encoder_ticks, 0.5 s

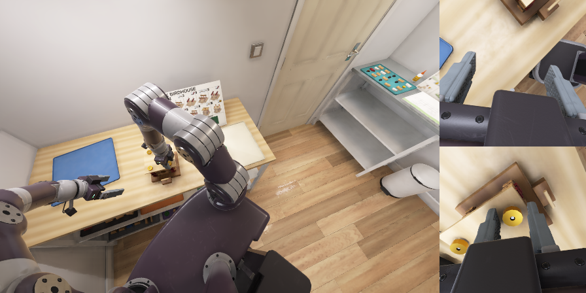R joints -2 32 41 91 1 17 151, 418 -176 131, 0 0 -100, -50 87 0, 38. L joints -3 29 45 71 45 43 -121, 491 61 209, 2 -48 -88, -100 -4 0, 94. Torso joints 881. Base. Head -52 59. Camera -14 -55 891, 32 -41 -85, -79 -61 0
2026,2408,2509,3086,2058,2237,3771,38,2016,2375,2556,2852,2557,2533,677,94,881,0,0,2048,1451,2714

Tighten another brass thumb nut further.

2026,2387,2503,3098,2057,2252,3749,40,2016,2375,2556,2852,2557,2533,677,94,881,0,0,2048,1452,2714
